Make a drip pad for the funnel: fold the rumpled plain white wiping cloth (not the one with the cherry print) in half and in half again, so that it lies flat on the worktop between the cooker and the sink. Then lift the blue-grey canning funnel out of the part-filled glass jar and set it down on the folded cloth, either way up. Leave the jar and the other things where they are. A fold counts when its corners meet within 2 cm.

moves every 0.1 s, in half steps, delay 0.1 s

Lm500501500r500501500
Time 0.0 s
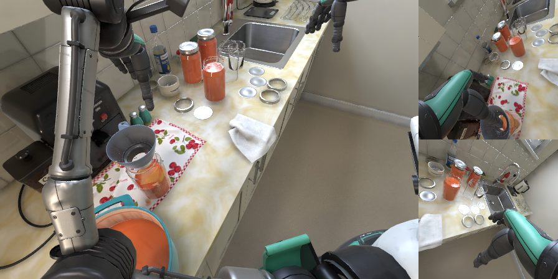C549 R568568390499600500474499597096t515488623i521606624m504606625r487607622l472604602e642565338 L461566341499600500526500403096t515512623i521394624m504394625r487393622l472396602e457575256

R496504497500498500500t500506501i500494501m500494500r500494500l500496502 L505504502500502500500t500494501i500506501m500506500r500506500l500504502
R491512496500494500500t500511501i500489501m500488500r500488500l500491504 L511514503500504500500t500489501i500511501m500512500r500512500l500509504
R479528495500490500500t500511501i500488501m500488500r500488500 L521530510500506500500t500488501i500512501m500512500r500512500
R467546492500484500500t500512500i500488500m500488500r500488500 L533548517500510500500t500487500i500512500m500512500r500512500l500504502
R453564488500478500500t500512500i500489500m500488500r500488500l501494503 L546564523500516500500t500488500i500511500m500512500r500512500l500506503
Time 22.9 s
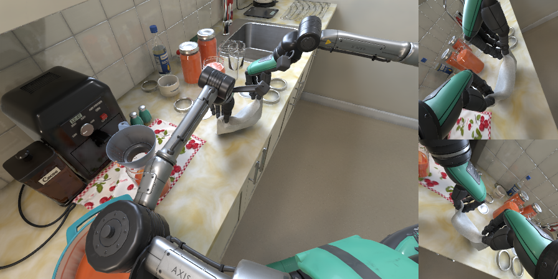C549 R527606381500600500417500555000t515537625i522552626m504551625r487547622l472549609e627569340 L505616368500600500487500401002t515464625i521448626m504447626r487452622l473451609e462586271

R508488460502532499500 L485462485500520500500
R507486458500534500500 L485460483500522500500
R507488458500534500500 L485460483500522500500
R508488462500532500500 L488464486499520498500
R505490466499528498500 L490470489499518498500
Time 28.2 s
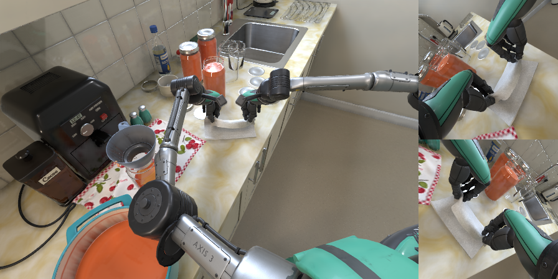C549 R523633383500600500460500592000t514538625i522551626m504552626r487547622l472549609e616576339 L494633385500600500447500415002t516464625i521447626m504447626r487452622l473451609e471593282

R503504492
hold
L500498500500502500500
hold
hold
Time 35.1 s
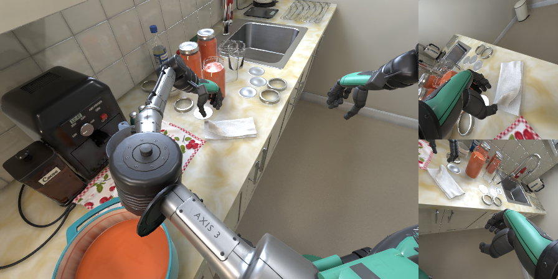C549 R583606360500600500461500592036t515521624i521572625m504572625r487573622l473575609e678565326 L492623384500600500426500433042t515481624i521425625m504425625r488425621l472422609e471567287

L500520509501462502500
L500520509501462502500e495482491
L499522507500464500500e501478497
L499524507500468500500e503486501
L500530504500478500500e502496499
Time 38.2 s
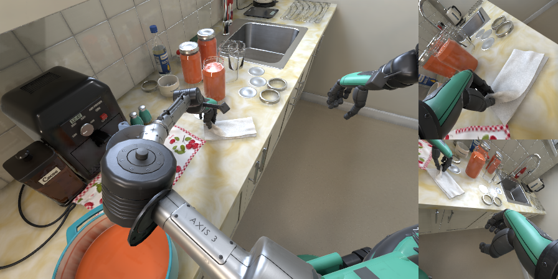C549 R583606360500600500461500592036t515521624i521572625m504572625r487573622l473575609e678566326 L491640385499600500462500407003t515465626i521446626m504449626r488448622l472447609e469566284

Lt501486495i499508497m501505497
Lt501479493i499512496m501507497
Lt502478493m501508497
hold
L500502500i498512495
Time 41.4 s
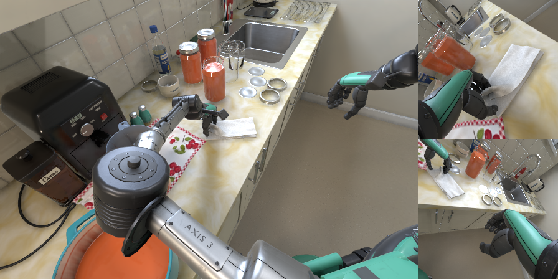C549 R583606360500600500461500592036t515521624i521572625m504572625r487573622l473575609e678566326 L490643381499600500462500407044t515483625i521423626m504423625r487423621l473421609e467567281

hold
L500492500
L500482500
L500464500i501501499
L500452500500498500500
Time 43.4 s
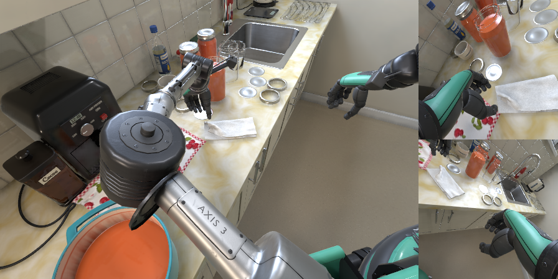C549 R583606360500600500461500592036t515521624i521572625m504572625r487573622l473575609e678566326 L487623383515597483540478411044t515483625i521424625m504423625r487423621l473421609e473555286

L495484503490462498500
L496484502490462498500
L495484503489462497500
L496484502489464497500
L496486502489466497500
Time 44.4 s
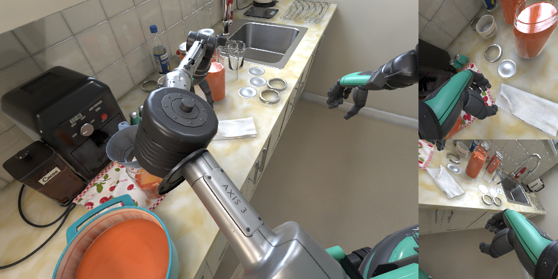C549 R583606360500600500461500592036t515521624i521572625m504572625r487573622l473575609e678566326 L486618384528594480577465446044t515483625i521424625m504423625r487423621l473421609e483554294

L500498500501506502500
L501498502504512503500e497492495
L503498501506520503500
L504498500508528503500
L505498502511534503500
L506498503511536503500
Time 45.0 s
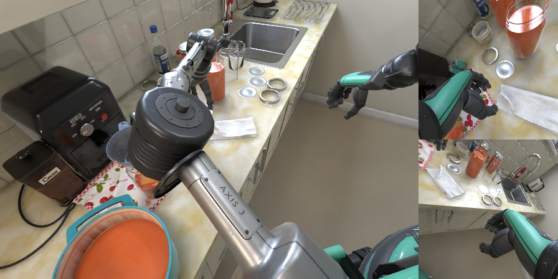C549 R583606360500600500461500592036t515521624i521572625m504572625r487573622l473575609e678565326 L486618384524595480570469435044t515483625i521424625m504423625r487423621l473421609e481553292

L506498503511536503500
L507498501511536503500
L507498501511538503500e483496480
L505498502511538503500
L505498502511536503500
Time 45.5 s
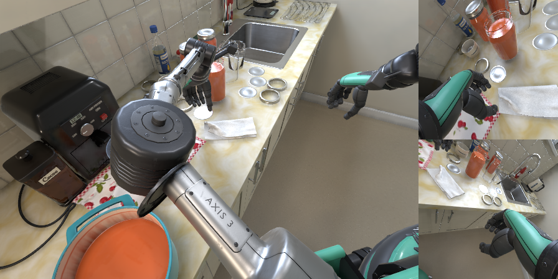C549 R583606360500600500461500592036t515521624i521572625m504572625r487573622l473575609e678565326 L488617385515597483545478414044t515483625i521424625m504423625r487423621l473421609e476553288

L507500501511536503500
L505500502511536503500
L505500502511536503500
L504498500511536503500
L506498499511538503500
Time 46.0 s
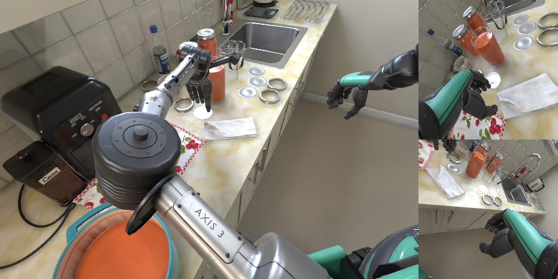C549 R583606360500600500461500592036t515521624i521572625m504572625r487573622l473575609e678565326 L489617386507599489516488402044t515483625i521424625m504423625r487423621l473421609e472555284

L505498502511538503500
L505498502511536503500
L504500500510534502500
L504500500510532502500e490510494
L504500500508526503500
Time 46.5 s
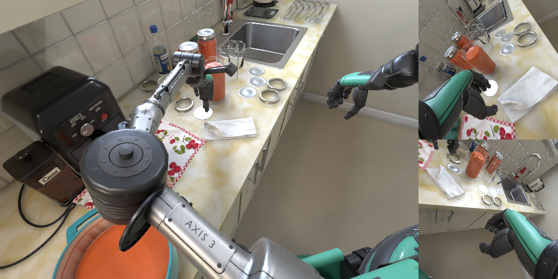C549 R583606360500600500461500592036t515521624i521572625m504572625r487573622l473575609e678565326 L490617386501600496487496401044t515483625i521424625m504423625r487423621l473421609e469559281

L503498501505516502500
L502498499503508501500
L500498500
hold
hold
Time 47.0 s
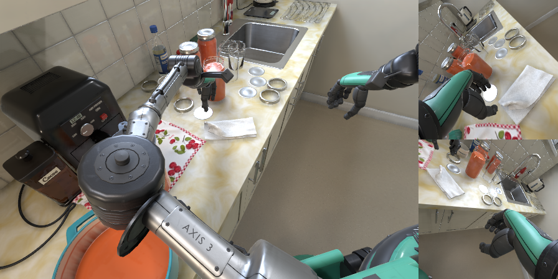C549 R583606360500600500461500592036t515521624i521572625m504572625r487573622l473575609e678565326 L491617386499600501470501404044t515483625i521424625m504423625r487423621l473421609e468561280

R500504500e497514504 L502508499499500498500e496524502
R498520501e496544509 L502524499497500499500e490572503
R498540501e496572513 L500546500e487610505
R498552501e495586516 L496556502e489624506
R501556502e495590516 L498560501e492626506
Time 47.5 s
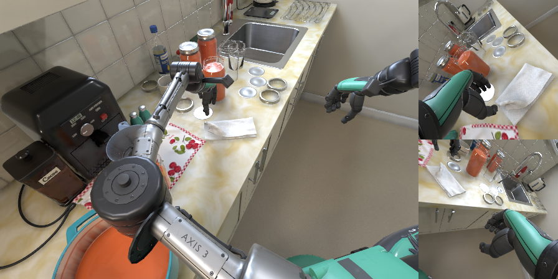C549 R583612360500600500461500592036t515521624i521572625m504572625r487573622l473575609e678573327 L491623386500600500471500404044t515483625i521424625m504423625r487423621l473421609e466573281

R500548500500500500500e494584514 L500548500e497618508
R501536497e494572514 L501534497e500604509
R500518496e492558515 L503514496e504588512
R501504497e494534510 L501500497e507556510
hold
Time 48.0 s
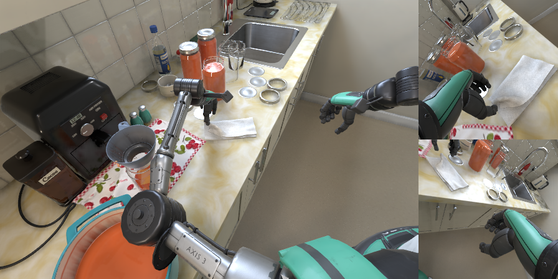C549 R583621360500600500461500592036t515521624i521572625m504572625r487573622l473575609e676593331 L491631387500600502471501404044t515483625i521424625m504423625r487423621l473421609e465601283

R494508501 L494500501500500500500
hold
R498504501 L498500501
hold
L502500499
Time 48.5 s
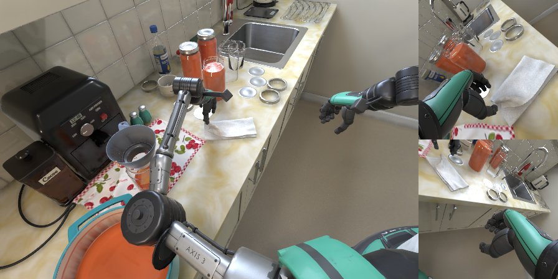C549 R583621360500600499461500592036t515521624i521572625m504572625r487573622l473575609e676594331 L490631386500600501471501404044t515483625i521424625m504423625r487423621l473421609e465601283

hold
Le493480495
L500498500e489458497
Le489450492
R502500499 Le492452493
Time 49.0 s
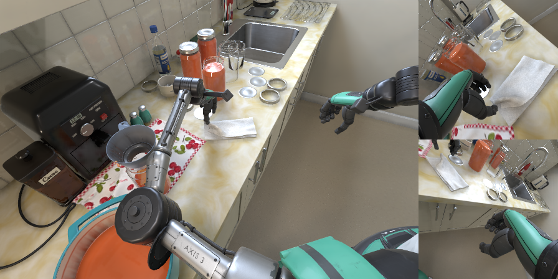C549 R583621360500600499461501592036t515521624i521572625m504572625r487573622l473575609e676594331 L491631386499600500471500404044t515483625i521424625m504423625r487423621l473421609e464597282

L500500500502500499500e494452492
L498500501e496454493
Le499452494
Le503456501
Le504454500
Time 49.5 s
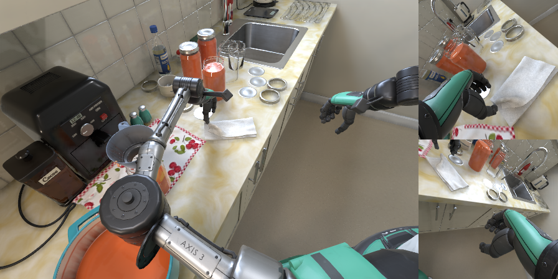C549 R583621360500600499461500592036t515521624i521572625m504572625r487573622l473575609e676594331 L490631386500600501471501404044t515483625i521424625m504423625r487423621l473421609e463585281

Le507452501
L500498500e509452500
Le510454502
Re502496499 Le513456503
L500498500
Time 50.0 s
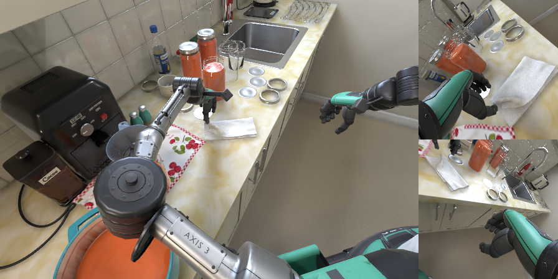C549 R583621360500600499461501592036t515521624i521572625m504572625r487573622l473575609e676594331 L490631386500600501471501404044t515483625i521424625m504423625r487423621l473421609e465573281

hold
hold
hold
hold
L502508499
L502518499
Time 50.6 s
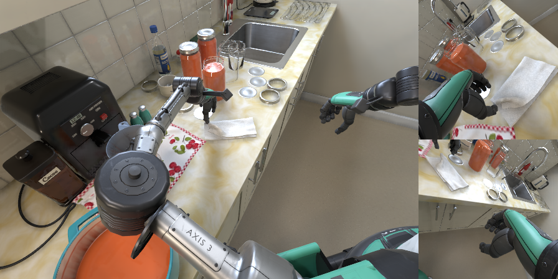C549 R583621360500600499461500592036t515521624i521572625m504572625r487573622l473575609e676594331 L490631386500600501471501404044t515483625i521424625m504423625r487423621l473421609e466570281

L504532498e501504502
L504540498e500508504
L504536498e500510504
L502526499e500508504
L501514497
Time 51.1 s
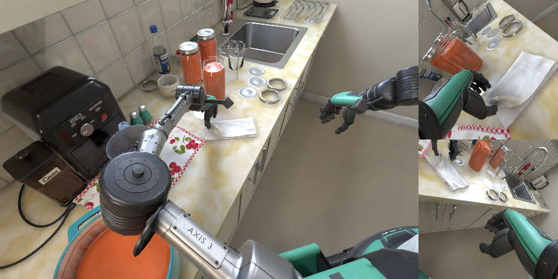C549 R583621360500600499461500592036t515521624i521572625m504572625r487573622l473575609e676594331 L491639386500600501471500404044t515483625i521424625m504423625r487423621l473421609e466572282

hold
hold
hold
Lt500494500i500504500m500505500r500505500l500504500
hold
Li500504501m500505500r500505500l500504500
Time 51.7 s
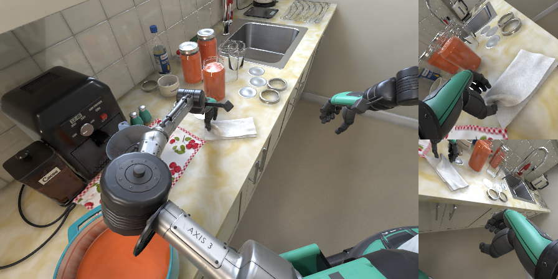C549 R583621360500600499461501592036t515521624i521572625m504572625r487573622l473575609e676594331 L491641386500600501471501404039t515480625i521426625m504426625r487426621l473423609e466572283

Lt500495500i500504501m500505500r500505500l500504500
Lt500495500i500505500m500505500r500504500l500504500
Li500507500m500505500r500505500l500504500
Lt500495500i500507500m500505500r500504500l500505500
Lt500495500i500506500m500505500r500504500l500505500
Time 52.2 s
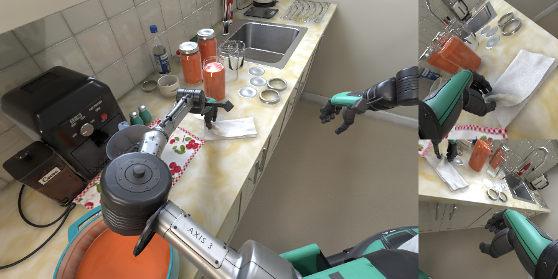C549 R583621360500600499461500592036t515521624i521572625m504572625r487573622l473575609e676594331 L491641386500600501471501404024t515473625i521434626m504434625r487433621l473429609e466572282

Lt500495500i500507500m500505500r500504500l500505500
Lt500495500i500507500m500506500r500504500l500505500
Lt500495500i500507500m500506500r500504500l500505500
Lt500495500i500507500m500506500r500505500l500505500
Lt500494499i500507499m500506499r500505500l500506500
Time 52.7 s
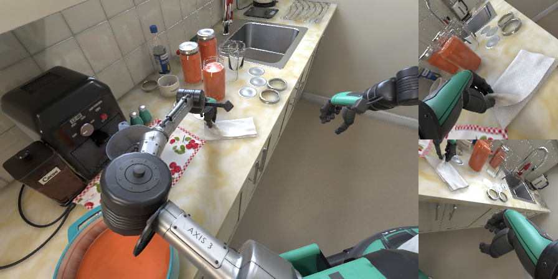C549 R583621360500600499461500592036t515521624i521572625m504572625r487573622l473575609e676594331 L491641386500600501471501404008t515466625i521444626m504442626r487439621l473438609e466572282

Lt500494499i500508498m500506499r500505500l500506500
Lt500493499i500507498m500506500r500505500l500506500
Lt500498499i500505498m500505500r500505500l500506500
Li500503499m500506500r500505500l500506500
Lt500491497i500506498m501502498r500507500l500505500
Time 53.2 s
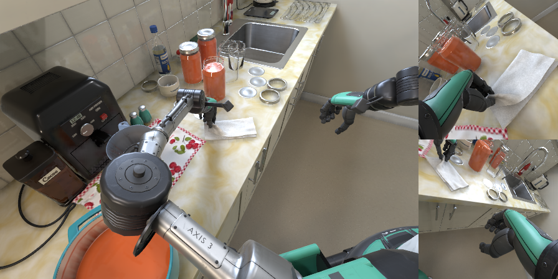C549 R583621360500600499461500592036t515521624i521572625m504572625r487573622l473575609e676594331 L491641386500600501471501404003t516466625i521448626m504449626r487447622l472447610e466572282

Lt500484496i499508498m501503498
Lt501479493i499511496m501503497
Lt501479493
Li499511496m500505497
Lt501478493
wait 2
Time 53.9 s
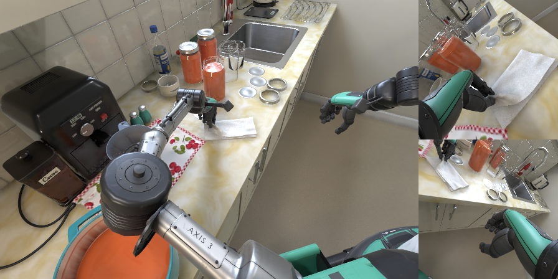C549 R583621360500600499461500592036t515521624i521572625m504572625r487573622l473575609e676594331 L491641386500600501471501404001t516465625i522449626m504449625r487453622l473451610e466572282

Lm501506498
Li497512495
hold
Lm500506497
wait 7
L500496500496500500500
L502490499489498501500
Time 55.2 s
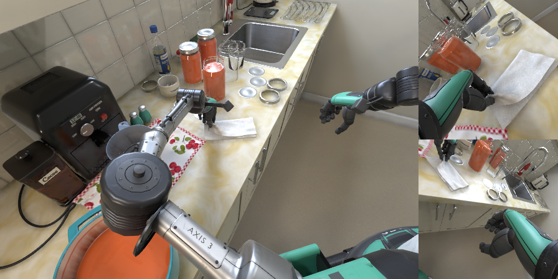C549 R583621360500600499461500592036t515521624i521572625m504572625r487573622l473575609e676594331 L491641386500600501471501404000t515463625i520447626m504449626r487453622l473451610e466572283

L502484499484496504500
L501480497479494507500
L501480493476494506500
L500482491473494505500
L499488489474494507500
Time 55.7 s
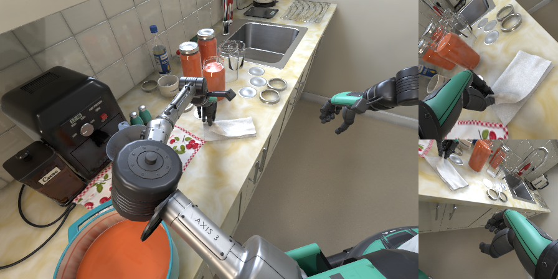C549 R583621360500600499461500592036t515521624i521572625m504572625r487573622l473575609e676594331 L491637385497599486474485404000t515464625i520447626m504450626r487453622l473451610e470570287

L499492489476494506500
L497494490480496506500
L499494494486496503500i500513495
L500496496492498502500
hold
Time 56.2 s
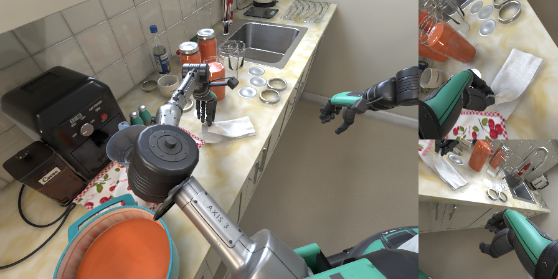C549 R583621360500600499461500592036t515521624i521572625m504572625r487573622l473575609e676594331 L490635382494594468480467408000t515464625i520447626m504450626r487453621l473451610e476568293

hold
hold
L501502502504500500500
L503506501511500499500
L505512502517500498500
L507514501522500495500
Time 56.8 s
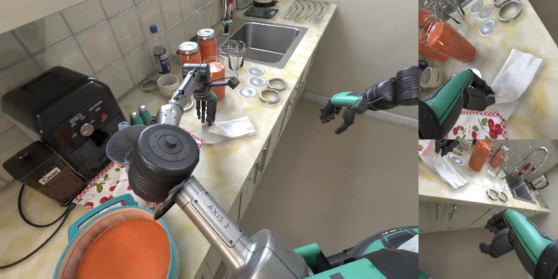C549 R583621360500600499461501592036t515521624i521572625m504572625r487573622l473575609e676594331 L491636382494595469480469407000t515464626i521448626m504450626r487453621l473451610e475568292

L510516502524500494500e466516466
L508516503525500496500e471514470
L507514501521500496500
L505506502514500497500
L504504498508500498500
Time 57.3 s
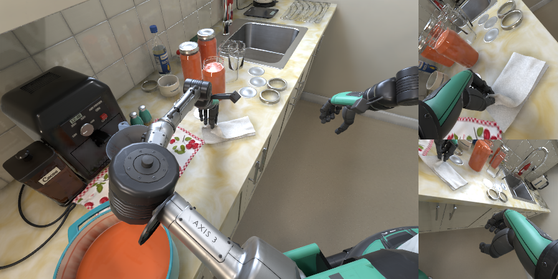C549 R583621360500600499461500592036t515521624i521572625m504572625r487573622l473575609e676594331 L493639383497599488479488403000t515463625i521447626m504449626r487453621l473451610e468571285

L502502499
hold
hold
Lm501505497r500499500
Lt501487495i499507497m500500498r500494501l499495500
Lt500501498i500494500m500490499r500490501l498486501
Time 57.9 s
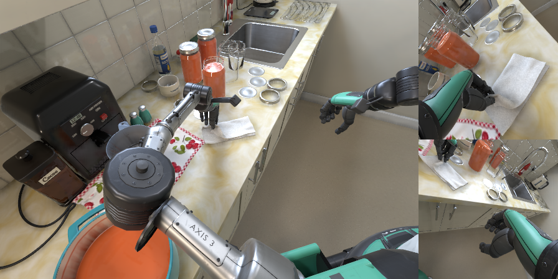C549 R583621360500600499461501592036t515521624i521572625m504572625r487573622l473575609e676594331 L493640383498600492479492403000t515463625i521447626m504449626r487453621l473451610e467571284

Lt500510499i500486500m500488500r499482500l499479501
Lt500512500i500487499m500486500r501486500l500485500
Li500489499m500490500r501492499l501493499
Li500496499m500495500r501495500l501498499
Lt500501500
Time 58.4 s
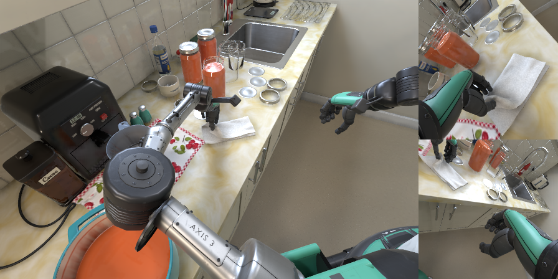C549 R583621360500600499461500592036t515521624i521572625m504572625r487573622l473575609e676594331 L493640383498600492479492403025t515473625i521433625m504433625r488435622l472431610e467571284

hold
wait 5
L500498500
L500494500
L500486500
L501476502500498500500
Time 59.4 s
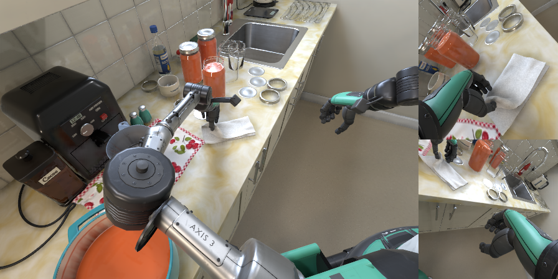C549 R583621360500600499461501592036t515521624i521572625m504572625r487573622l473575609e676594331 L493640383498600492479492403028t515475625i521432625m504432625r488432622l472430610e467571284

L503472501500494500500
L505476506500484500500
L506484511500472500500
L508490516500466500500e515490515
L508494516500464500500
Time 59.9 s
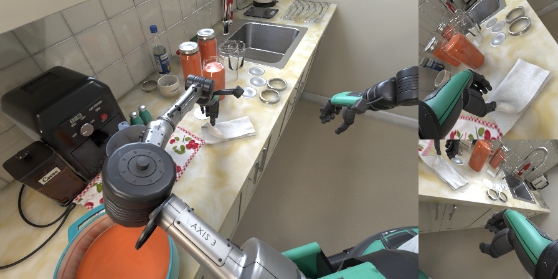C549 R583621360500600499461500592036t515521624i521572625m504572625r487573622l473575609e676594331 L494634385499600492490492401028t515475625i521432625m504432625r488432622l472430610e469568284

L506496512500470500500
L505494509500480500500
L502498504500490500500
hold
L500500500
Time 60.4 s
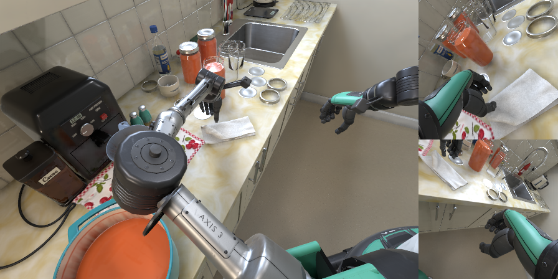C549 R583621360500600499461500592036t515521624i521572625m504572625r487573622l473575609e676594331 L496633387501600492511492401028t515475625i521432625m504432625r488432622l472430610e472566287

hold
L500500500
L494508497498496501500
L486518494498490501500
L483532493498488501500
L484538495500488500500
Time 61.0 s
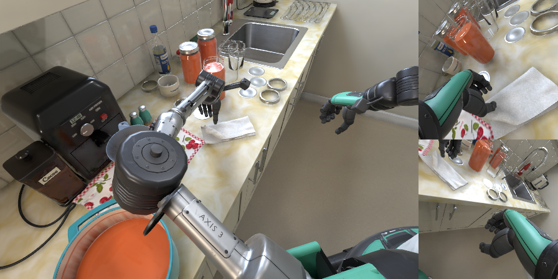C549 R583621360500600499461500592036t515521624i521572625m504572625r487573622l473575609e676594331 L494636387501600491516491402028t515475625i521432625m504432625r488432622l472430610e472566287

L491538496
L496530497500496500500
L499520498
L500510500
L500506500
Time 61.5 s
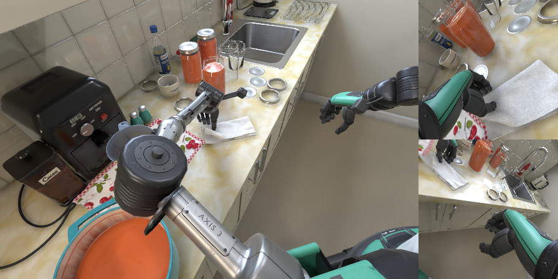C549 R583621360500600499461501592036t515521624i521572625m504572625r487573622l473575609e676594331 L492644386502600491521490403028t515475625i521432625m504432625r488432622l472430610e471569288

hold
hold
hold
L500502500
Lt499499500
L499504498
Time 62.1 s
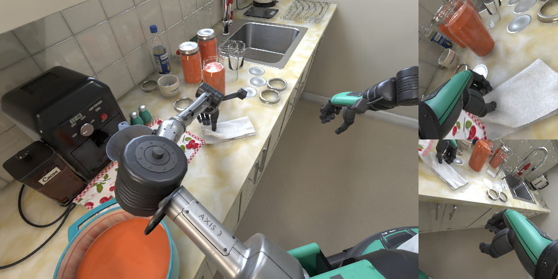C549 R583621360500600499461500592036t515521624i521572625m504572625r487573622l473575609e676594331 L492644386502600491521491403028t515475625i521432625m504432625r488432622l472430610e471569288

hold
L499504498
hold
hold
L500504500
hold
hold
Lt499500500i500501501
L499506498
hold
Lt500500499
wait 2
Lt500497500i500506499m500504500r500504500l500504500
Li500507500m500505500r500506500l500505500
L499506498m500505500l500506500
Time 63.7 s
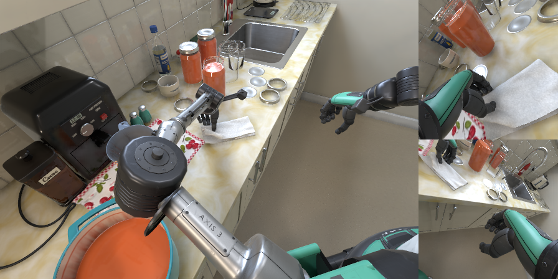C549 R583621360500600499461500592036t515521624i521572625m504572625r487573622l473575609e676594331 L492645386502600491521491403024t515474624i521435626m504434626r488434622l472432610e471570288

Lt500497501i500506500m500505500r500506500l500506500
Lt500496500i500507499m500505499r500506500l500506500
Lt500495500i500507499m500506500r500506500l500506500
L500506500t500494500i500506500m500505500r500506500l500506500
Lt500494500i500505500m500505500r500506500l500506500
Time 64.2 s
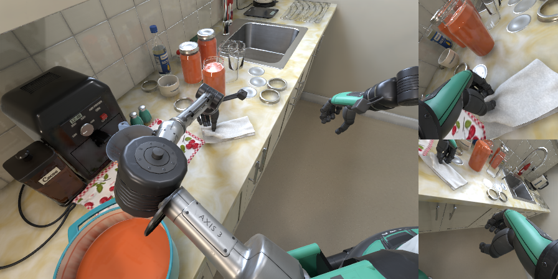C549 R583621360500600499461500592036t515521624i521572625m504572625r487573622l473575609e676594331 L492645386502600491521491403013t515471625i521444625m504442625r488443622l472441610e471570288

Lt500498500i500506500m500506500r500506499l500506500
Li500507498m500505500r500506499l500506499
R498500501 Li500507498m500506500r500505500l501505499
Lm500506499
L499506498t501491498i499504499m500502499
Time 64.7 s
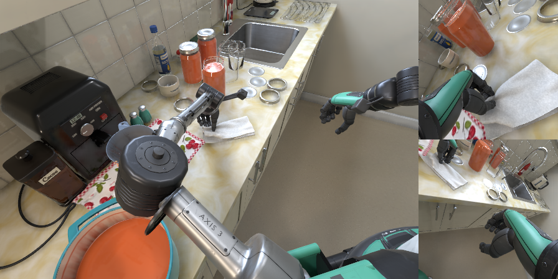C549 R583621360500600499461500592036t515521624i521572625m504572625r487573622l473575609e676594331 L492645386502600491521491403007t514471625i522449626m504449626r488452622l472450609e471570288

Lt502484496i498507497m501502498
Lt503479494i498510496m501503498
Lt503479494i499511496
hold
hold
